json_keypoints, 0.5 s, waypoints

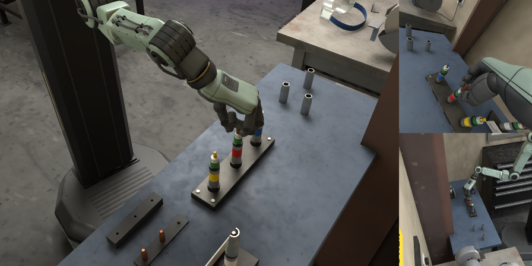R 610 104 152, 1 6 -100, 71 70 5, 13, tips 20 40 149, 31 72 150, 8 73 150, -13 49 75. Base. Camera 1077 -351 767, -57 43 -70, 60 80 0
{"arm": {"points": [608.7, 96.4, 271.8, 598.0, 92.1, 151.2, 621.6, 115.5, 152.8], "thumb": [19.7, 40.1, 148.8], "index": [30.7, 72.2, 149.7], "middle": [8.2, 72.8, 149.5], "ring": [-13.4, 48.9, 75.4]}, "base": [0.0, 0.0, 0.000]}

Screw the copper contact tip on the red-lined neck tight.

{"arm": {"points": [611.4, 95.6, 272.6, 612.5, 87.0, 151.8, 612.4, 119.9, 153.9], "thumb": [19.5, 40.2, 148.4], "index": [31.4, 71.5, 149.3], "middle": [8.2, 73.0, 149.5], "ring": [-13.2, 48.9, 74.6]}}
